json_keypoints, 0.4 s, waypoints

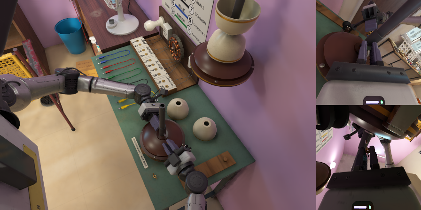R 475 37 117, -6 99 -10, -82 -11 -56, 11. L 481 131 108, 0 -100 -1, -85 0 52, 12. Base. Camera 308 -250 866, 23 52 -83, 90 -43 -2
{"right": {"points": [483.1, -81.9, 129.2, 487.9, 38.9, 126.0, 462.8, 35.6, 108.7]}, "left": {"points": [480.7, 251.1, 108.4, 467.0, 131.1, 115.8, 494.1, 131.2, 99.2]}, "base": [0.0, 0.0, 0.000]}

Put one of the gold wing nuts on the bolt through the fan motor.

{"right": {"points": [477.3, -66.7, 118.7, 485.3, 53.4, 120.0, 468.1, 53.0, 109.6]}, "left": {"points": [480.8, 251.5, 108.5, 472.1, 131.5, 112.8, 489.2, 131.6, 102.4]}, "base": [0.1, 0.0, 0.000]}
